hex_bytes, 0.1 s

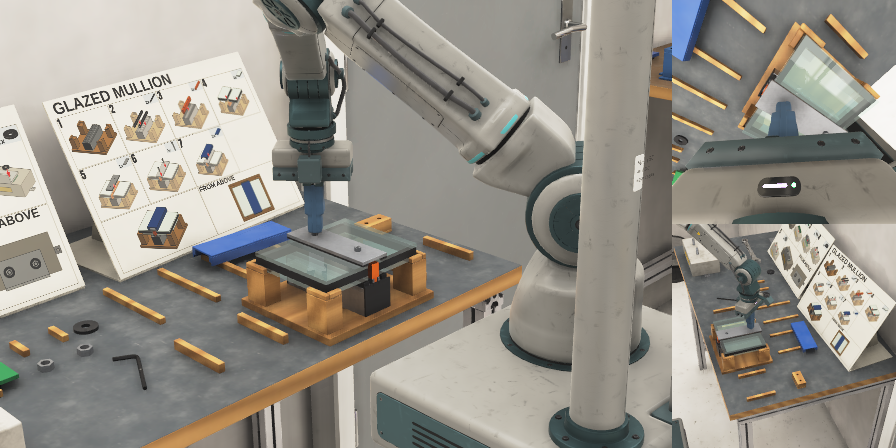R -49 595 1526, 0 100 1, 99 0 -11, 0. Base. Camera 1558, -1 36 93, 100 3 0

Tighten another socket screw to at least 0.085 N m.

7FC7F88007FE7FE84CFFF800800800
